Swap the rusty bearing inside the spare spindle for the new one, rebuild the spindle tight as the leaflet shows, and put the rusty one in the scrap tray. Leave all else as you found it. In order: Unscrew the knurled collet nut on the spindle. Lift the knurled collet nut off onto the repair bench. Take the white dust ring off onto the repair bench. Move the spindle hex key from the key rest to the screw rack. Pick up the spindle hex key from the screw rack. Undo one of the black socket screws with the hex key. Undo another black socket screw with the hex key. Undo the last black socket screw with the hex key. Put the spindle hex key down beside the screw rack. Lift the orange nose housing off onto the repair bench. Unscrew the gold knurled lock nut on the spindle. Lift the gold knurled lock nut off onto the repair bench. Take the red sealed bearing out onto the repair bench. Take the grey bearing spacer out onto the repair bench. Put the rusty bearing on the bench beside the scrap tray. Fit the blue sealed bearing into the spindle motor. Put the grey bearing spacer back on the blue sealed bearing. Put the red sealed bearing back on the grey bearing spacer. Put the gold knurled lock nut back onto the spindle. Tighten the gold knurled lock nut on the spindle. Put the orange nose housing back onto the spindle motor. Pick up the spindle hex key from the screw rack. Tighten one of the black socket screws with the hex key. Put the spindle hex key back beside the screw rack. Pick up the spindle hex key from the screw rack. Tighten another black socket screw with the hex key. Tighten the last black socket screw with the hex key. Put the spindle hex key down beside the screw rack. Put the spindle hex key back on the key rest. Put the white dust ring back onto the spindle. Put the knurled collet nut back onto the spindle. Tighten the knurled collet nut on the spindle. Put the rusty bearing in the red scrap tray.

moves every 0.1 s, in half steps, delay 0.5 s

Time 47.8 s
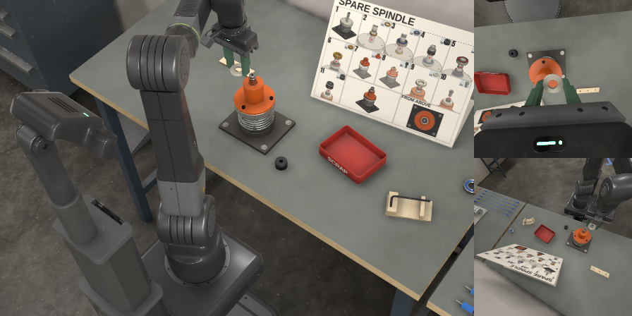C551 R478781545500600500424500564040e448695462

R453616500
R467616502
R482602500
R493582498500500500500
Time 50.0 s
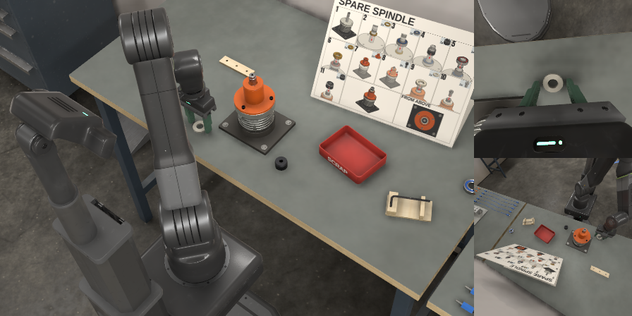C551 R446835547500600500423500564054e439703491

R561438430496462511500
R576450420495456512500
R587466414493452514500
R593478411493450514500
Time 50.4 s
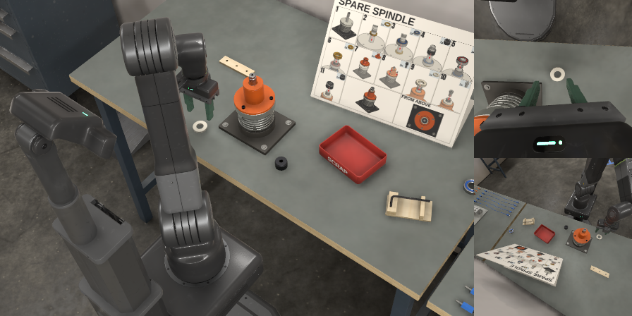C551 R449817543495600499414496552054e442698477

R600488413490448513500
R603496418488446510500
R607504422486444509500
R610508426485442510500
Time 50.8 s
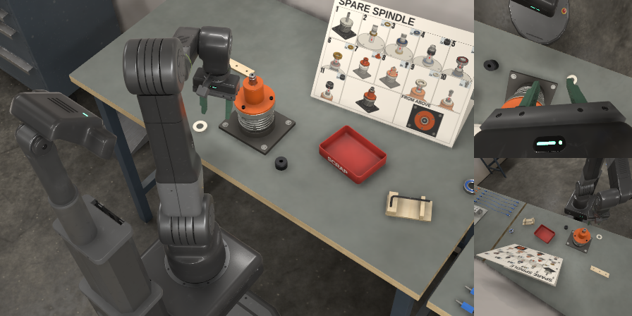C551 R463805528487599495404489524054e447694460

R615512429484442509500
R619516433484444506500
R621518439484444506500
R624520445483444504500
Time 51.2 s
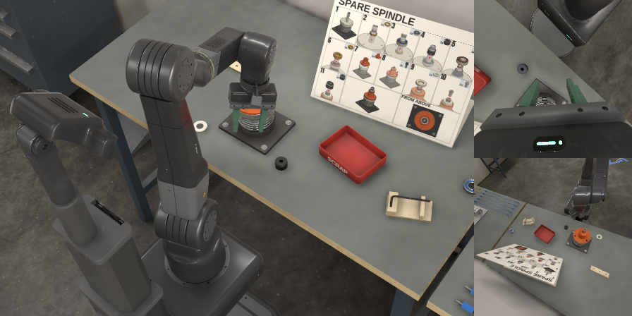C551 R485802510482597483403480487054e450694457

R625522449483446501500
R626524454483446499500
R628526460483448499500
R629526464485450497500
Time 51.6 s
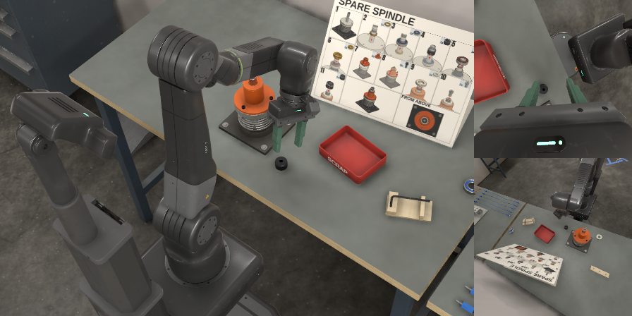C551 R509805495486593466418470451054e459696465

R629528467486454496500
R627528471488458495500
R618528476490464495500
R601524480490470495500
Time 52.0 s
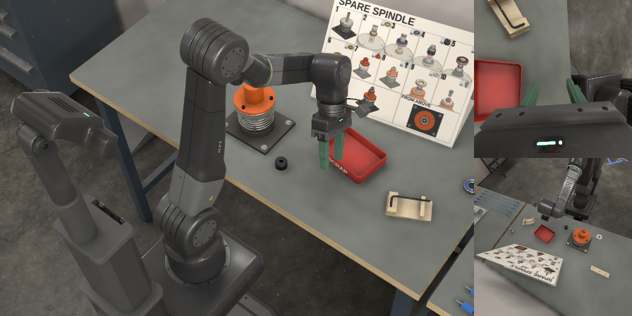C551 R536809485500588452443461427054e473700474

R576518485493478495500
R550514491497486497500
R523506496
R506502500500496497500
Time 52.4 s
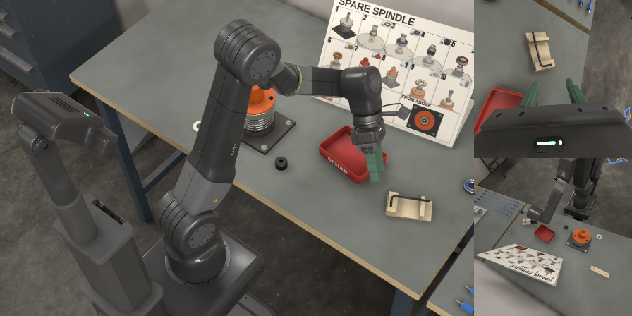C551 R560814479515584447465454418054e488707479

hold
hold
hold
hold
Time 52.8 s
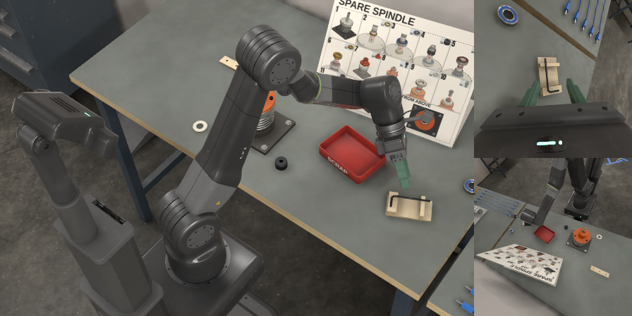C551 R578819476525581447479451416054e497712480

R496498501
hold
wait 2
R499512498500500500460
R497526497
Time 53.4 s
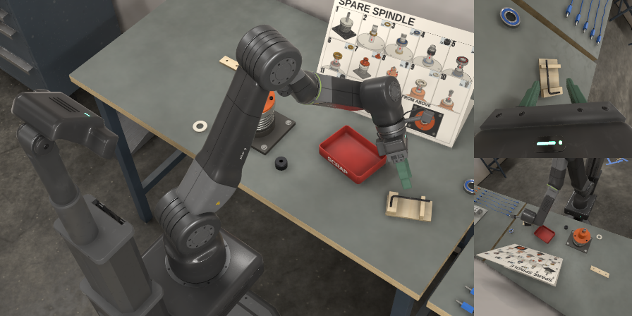C551 R578819476527581447479451415054e498713480

R497534497
R498536494
R502536487
R506534482
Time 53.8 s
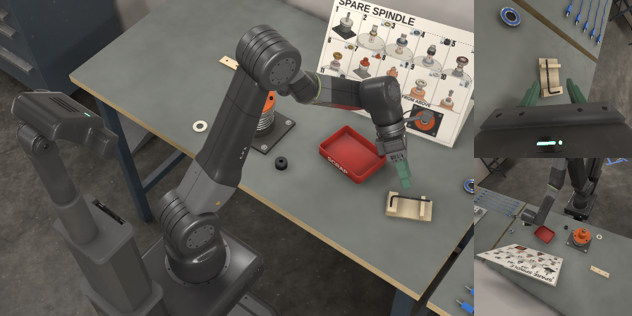C551 R578819476527581447479451415054e498713480

R507528484
R505520488
hold
R497502497
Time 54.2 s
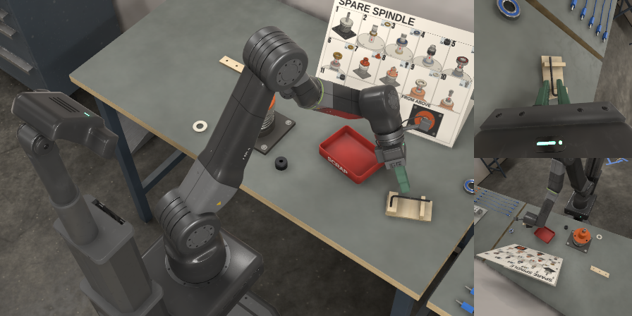C551 R578825476527581447479451415014e501715482

hold
hold
R499498498499500498486
hold
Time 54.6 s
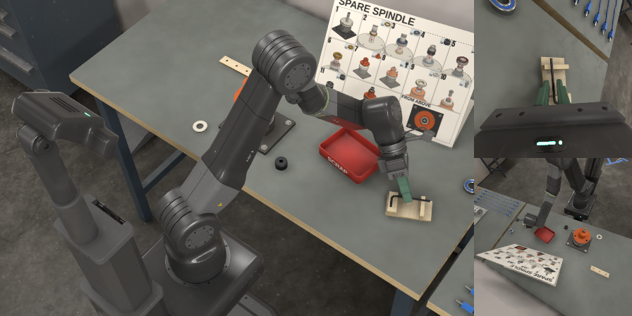C551 R580832472527581447479451415014e505718482

R497498500500500500500
R498498501
R498494501
R496474501501504502500
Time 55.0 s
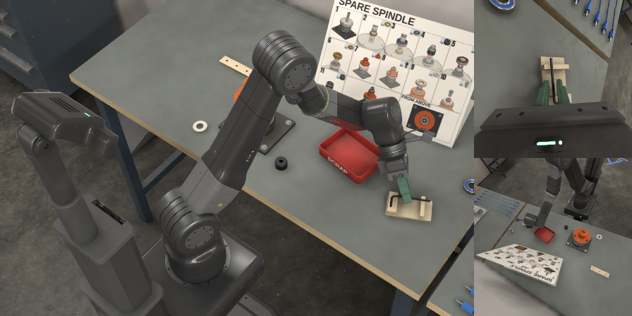C551 R579832472527581447479451415014e505718482

R490448506503508503500
R469432526505520509500
R450426550508534512500
R432430571511546517500
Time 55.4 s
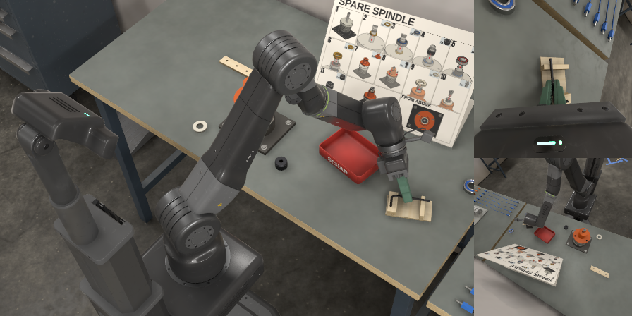C551 R579832472527580447479451415004e505718482

R421438583515552518500
R414444591520556520500
R411450596521560519500
R411456599525564518500
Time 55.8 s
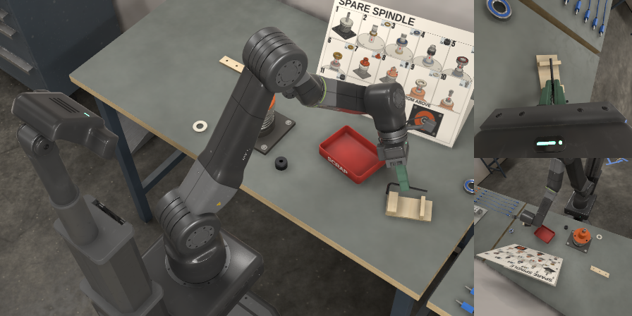C551 R575821476518583447472453417004e501715481

R412458600529566515500
R413460605532568513500
R416464608533572508500
R419466608535574504500
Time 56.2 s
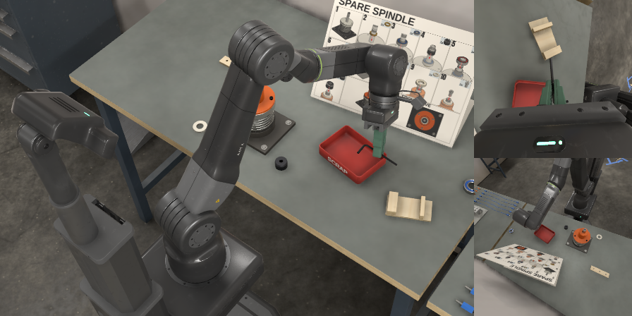C551 R561810491492588454450457425004e494712483

R420468610535574502500
R421472608534574497500
R427474606536574493500
R430476603535574489500
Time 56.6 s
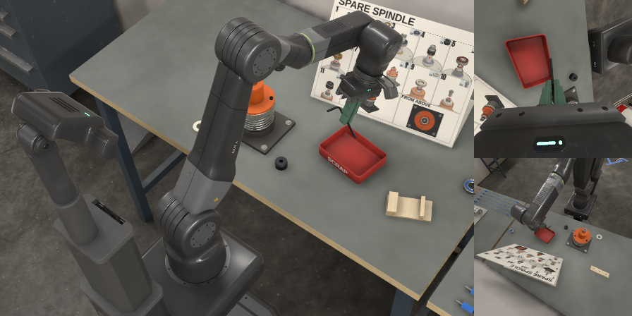C551 R541800516466593488420464451004e488708482

R435480600531572484500
R446486579524560485500
R459490560518546487500
R469492550515540487500
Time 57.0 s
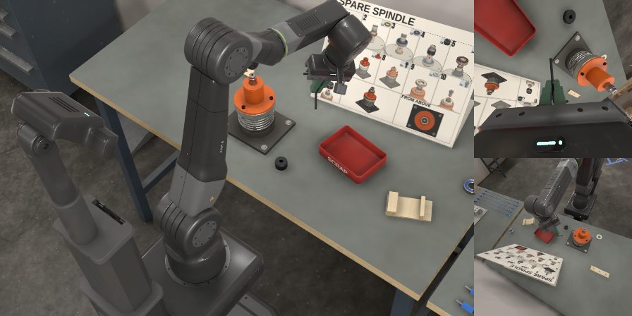C551 R524794539471591529404472492004e474701475

R469492547514538488500
R471494540511532488500
R474498535509526489500
R477498532508524491500
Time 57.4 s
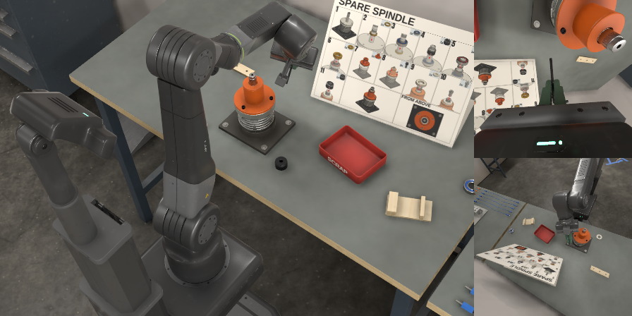C551 R512790558500585553407480532004e458696466

R479496531508524491500
R478496529508524491500
R476498531508524491500
R473502536507528489500
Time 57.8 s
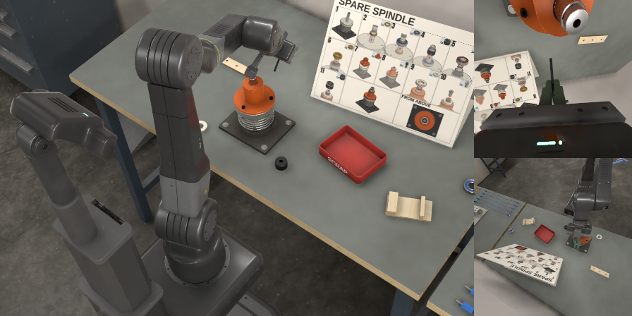C551 R506789567522579557417484553004e453695465

R470502541507532486500
R469502544507534484500
R466502547507536484500
R454510560506546479500
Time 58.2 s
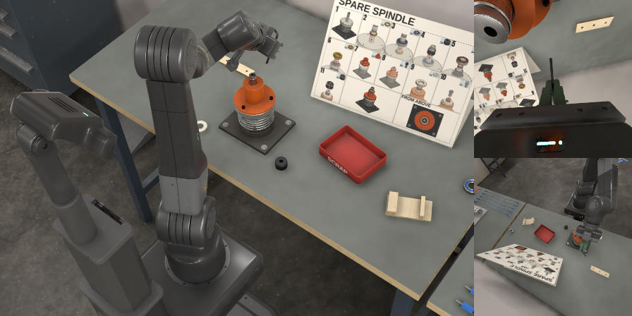C551 R501789574537574556427487567004e451696469

R441522573505556475500
R435538575502558472500
R439550567499554474500
R450564550498548476500
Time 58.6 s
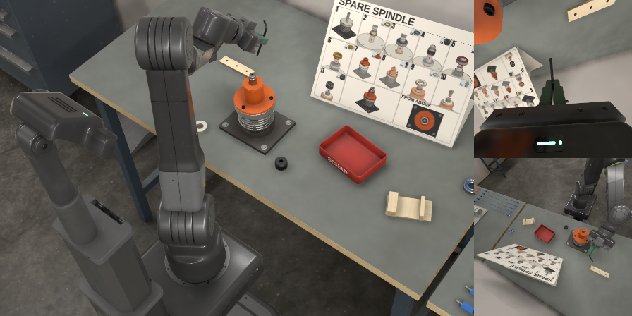C551 R495790582554568549441490580004e449699480

R463572534496542480500
R477578519496536483500
R488576508497530487500
R497562500498518491500
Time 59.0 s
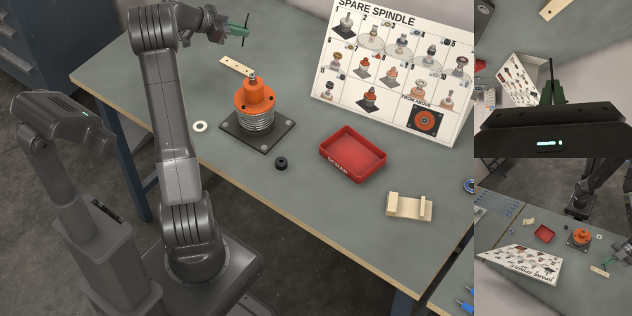C551 R482796598582553521478495597004e439712506

R499544496
R499522496
hold
hold
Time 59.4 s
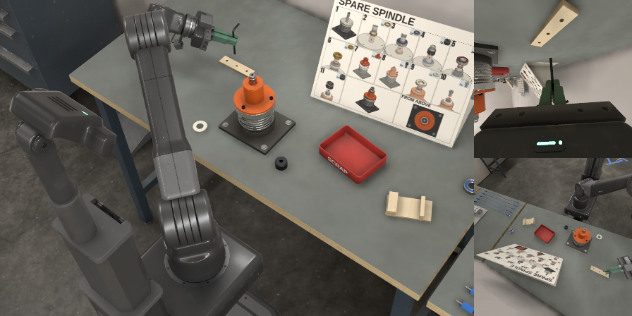C551 R475812606591541493508499600004e429736531

hold
hold
hold
R503496495
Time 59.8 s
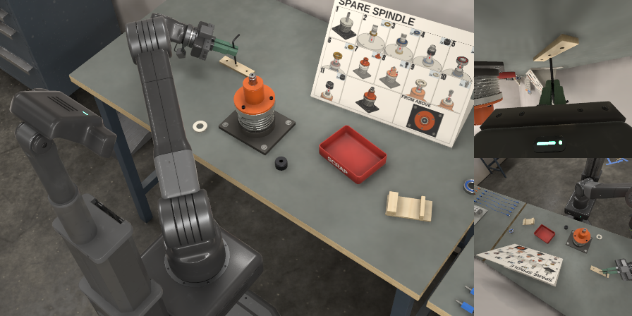C551 R474820606592539488513500599004e427746538

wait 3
R500500497
R500502497
hold
hold
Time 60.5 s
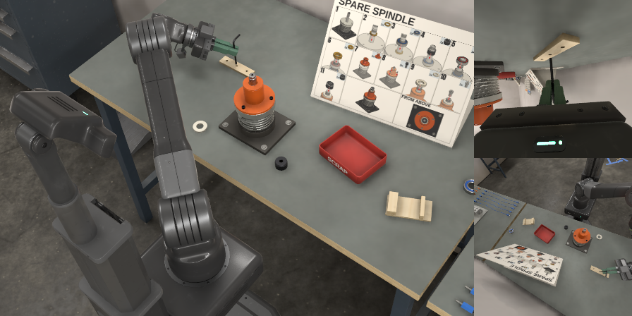C551 R475820605591539488513500599004e428746538

hold
R499500496
R499502496
R500504497
R500506497
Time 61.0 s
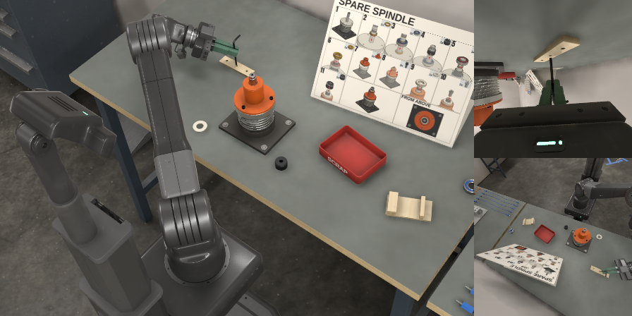C551 R475821605591539488513500599004e428746538

R500508497500502500500
R500508497
R500510497
hold
hold
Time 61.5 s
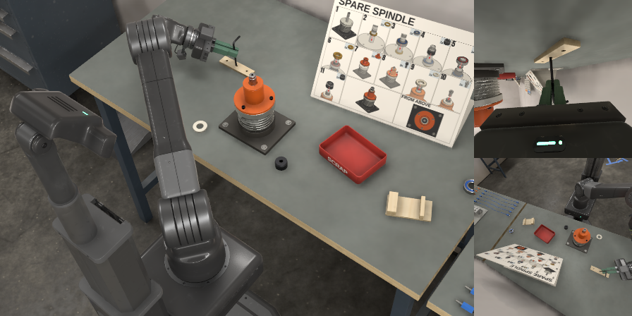C551 R474822605591539488513500599004e427746538

hold
R499498498
R499498498500500500534
hold
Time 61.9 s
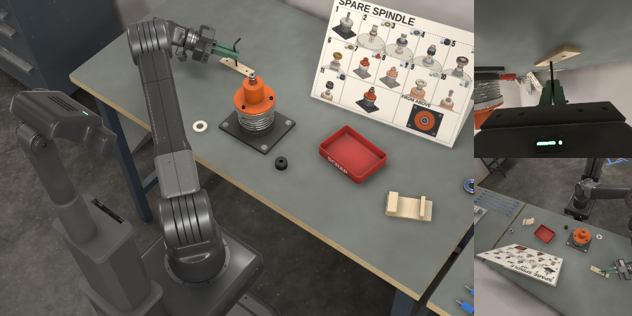C551 R475824605591538487514500599004e427748539

hold
hold
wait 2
R499498496
R479498500
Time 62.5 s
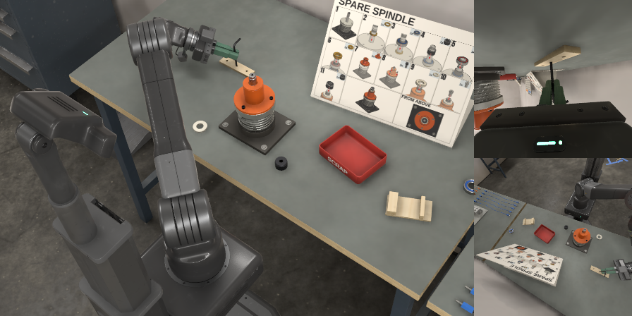C551 R475824605591538487514500599004e427748539

R453498503
R437498506
R440498506
R458488509501492510500
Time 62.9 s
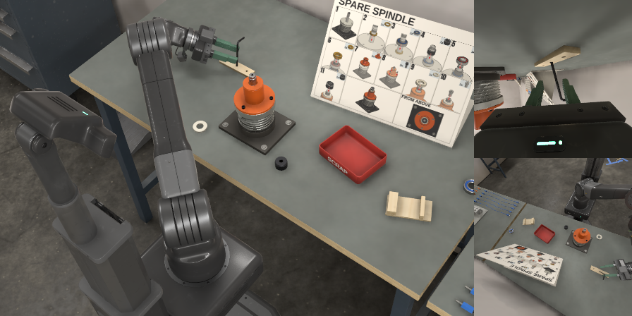C551 R474824605591539487514500599038e427748539

R481476511502484521500
R502466512503476531500
R514466514501472538500
R520466514498468544500
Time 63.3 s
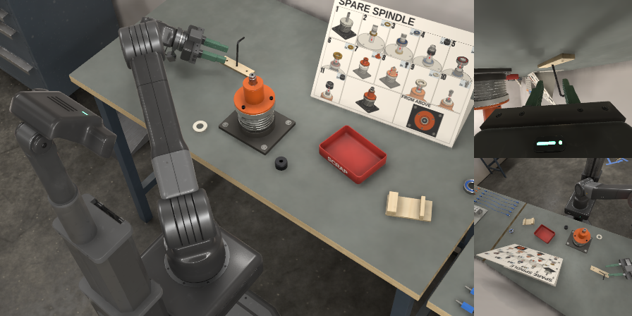C551 R466824606591539488514500599038e422750539

R519468513495468544500
R517470511494468542500
R518474509492468543500
R516474507489468543500
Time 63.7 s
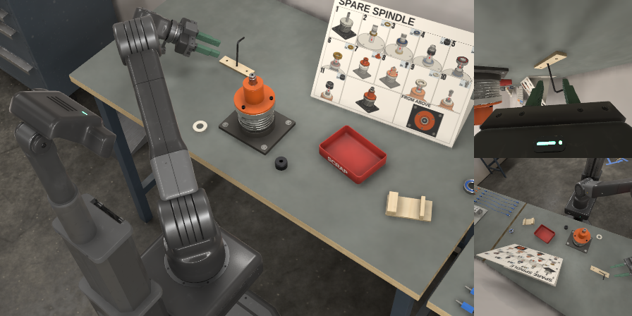C551 R461819610584554500500500600038e422742534

R517474504485468541500
R518474503484468540500
R520474502481470540500
R521474500477468538500
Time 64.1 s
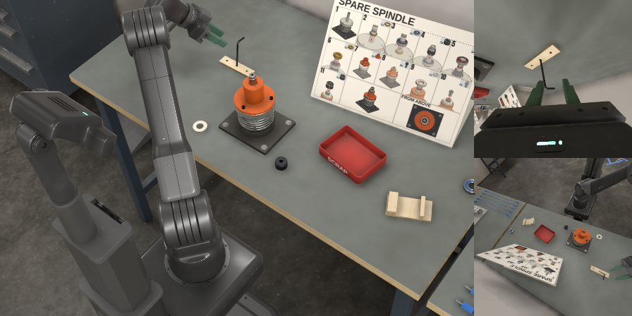C551 R465814612565575513479501598038e431727524

R523476499476468536500
R526480496474468535500
R530484495475468532500
R525506489473470530500
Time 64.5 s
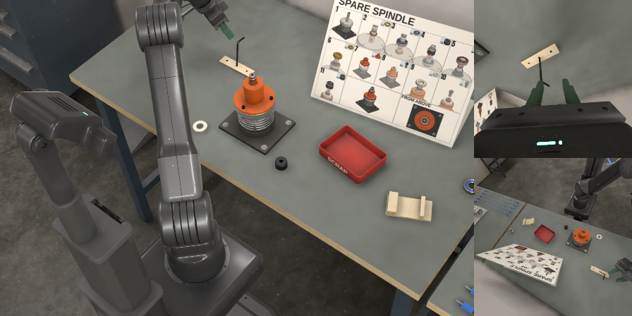C551 R469808614531594516454500589038e440721519

R517528483472472526500
R506540482476478521500
R499538483483484514500
R497524487492492506500
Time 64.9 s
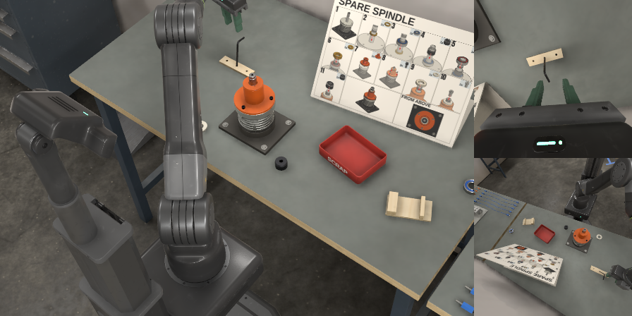C551 R474803614503600502434501575038e449726524

R499508493
R500500497500500500500
hold
R500500497500500500482
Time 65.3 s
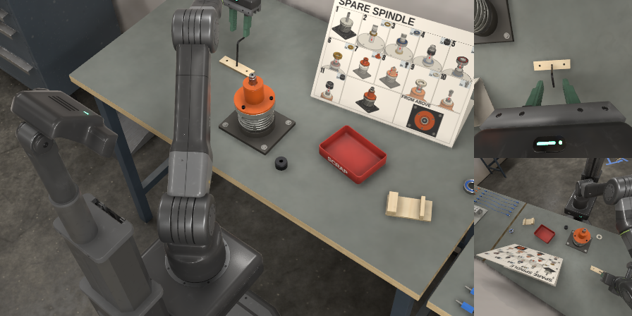C551 R477809612487598483421500561038e457738533

R498512494502498499500
R494526490503496497500
R492536488505496496500
R494536490
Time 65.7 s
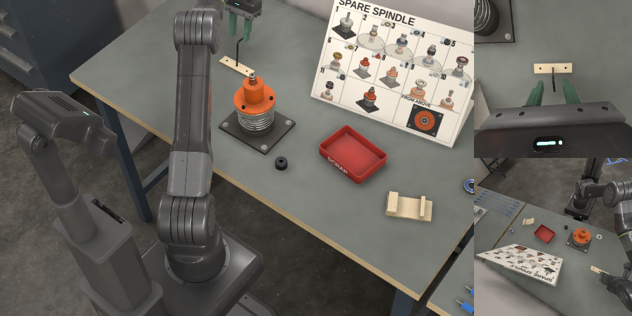C551 R477812611486597480420500559038e457740535

R496530493
R498524494
R499512496
R499502496
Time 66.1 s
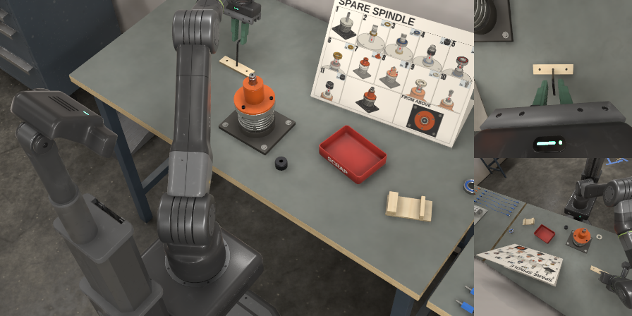C551 R476816610487597481419500558020e457739534

hold
hold
R500498497500500500480
hold
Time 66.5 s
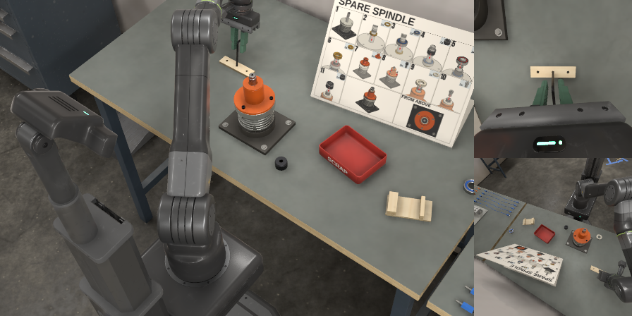C551 R475822609488598482418501558020e456739534

hold
hold
hold
R502486499
R504470502
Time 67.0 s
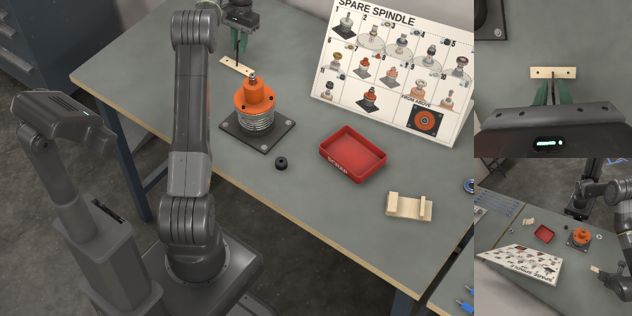C551 R475823609488598482418501558018e456739534

R504462505
R504464505
R503476500
hold
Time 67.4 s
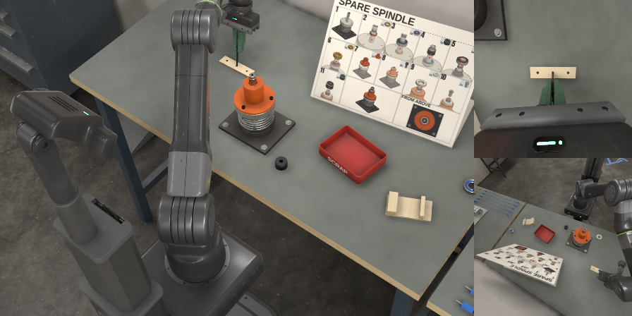C551 R475823609488598482418501558004e456739534

R500498497
hold
hold
hold
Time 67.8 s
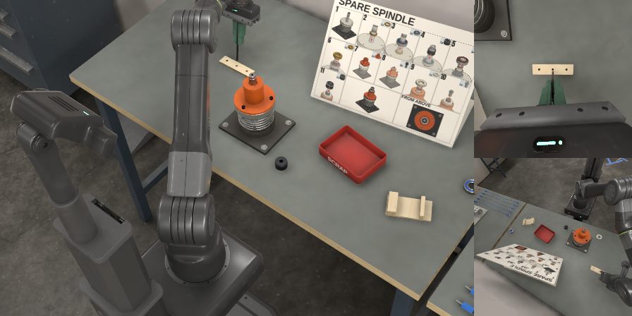C551 R476816610488598482418501558004e456738534

R502482475502518499500
R504464452503540497500
R507446431506566495500
R509442421506584492500
R510444419505594493500
R509448421504596492500
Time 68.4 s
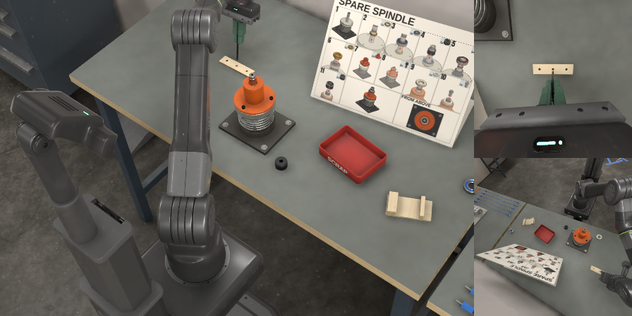C551 R476815610488598482418501558004e456738534

R511452426501596492500
R511452426499596490500
R511454423497598490500
R510456419495598491500
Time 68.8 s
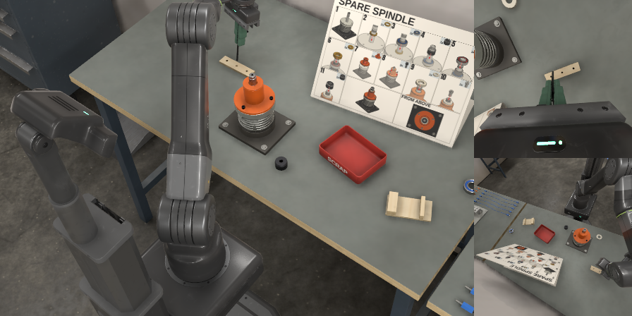C551 R477807600486598490444501583004e457721518

R511458414494594492500
R513462410495590494500
R510478419495574494500
R507496434495554497500
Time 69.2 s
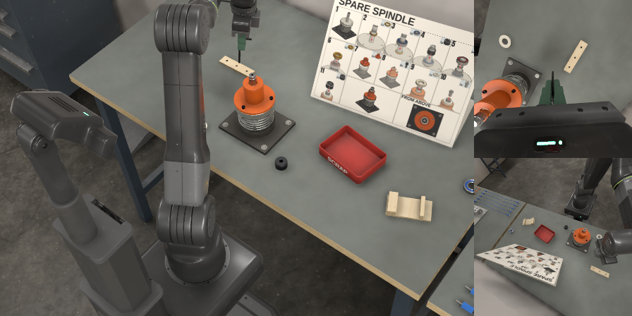C551 R479796582490599502521500598004e455707498

R505516459496534498500
R502526480497520500500
R500520494
R502506499500502500500
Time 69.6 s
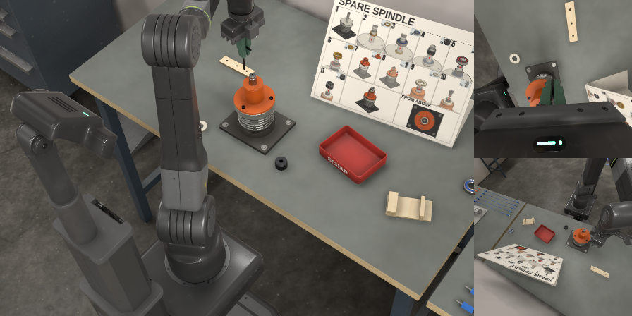C551 R482787564498600503580500561004e452699480

R500500497
hold
hold
hold
